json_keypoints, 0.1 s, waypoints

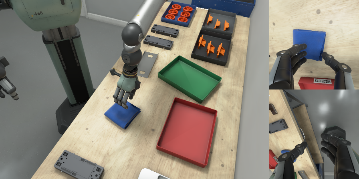R 477 -220 205, 13 9 -99, -83 -53 -16, 38, tips 0 -29 145, 23 27 146, 0 27 147, -23 27 147. L 571 205 72, 10 -16 -98, -50 85 -18, 42, tips 0 31 145, 23 -29 147, 0 -29 147, -23 -29 147. Camera 1077 45 775, -60 23 -77, 37 93 0
{"right": {"points": [460.6, -230.8, 323.3, 500.7, -204.5, 209.5, 452.4, -235.0, 200.2], "thumb": [0.0, -28.6, 145.0], "index": [23.0, 27.2, 146.4], "middle": [0.0, 27.0, 146.8], "ring": [-23.0, 26.6, 146.5]}, "left": {"points": [559.2, 223.5, 189.9, 555.4, 231.1, 66.3, 586.1, 178.5, 77.6], "thumb": [0.0, 30.7, 144.8], "index": [23.0, -29.0, 146.6], "middle": [0.0, -29.0, 146.6], "ring": [-23.0, -28.8, 146.7]}}

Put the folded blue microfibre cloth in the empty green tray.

{"right": {"points": [461.7, -232.0, 322.5, 501.9, -205.4, 208.8, 453.2, -236.1, 199.4], "thumb": [0.0, -28.7, 145.0], "index": [23.0, 27.3, 146.4], "middle": [0.0, 27.4, 146.8], "ring": [-23.0, 26.7, 146.5]}, "left": {"points": [572.7, 217.0, 145.6, 569.1, 223.8, 21.8, 600.2, 170.6, 33.9], "thumb": [0.0, 31.0, 144.6], "index": [23.0, -29.3, 146.6], "middle": [0.0, -29.8, 146.0], "ring": [-23.0, -28.0, 146.4]}}
